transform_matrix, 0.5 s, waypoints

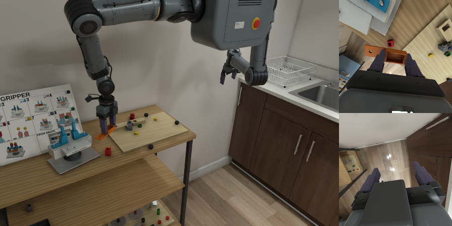R 350 -446 164, 24 -20 -95, -2 -98 20, 94. L 207 476 142, 0 0 -100, 50 -87 0, 53. Base. Camera -788 855 775, 72 -52 -47, -57 -82 4
right matrix: 0.971 -0.025 0.236 0.350 0.025 -0.979 -0.204 -0.446 0.236 0.204 -0.950 0.164; gripper: 0.094
left matrix: 0.867 0.498 0.001 0.207 0.498 -0.867 0.001 0.476 0.001 0.000 -1.000 0.142; gripper: 0.053
base: 0.000 0.000 0.000

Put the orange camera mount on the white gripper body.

right matrix: 0.971 -0.025 0.236 0.350 0.024 -0.978 -0.205 -0.446 0.236 0.205 -0.950 0.164
left matrix: 0.972 0.236 -0.006 0.205 0.236 -0.972 0.003 0.586 -0.005 -0.004 -1.000 0.161; gripper: 0.043
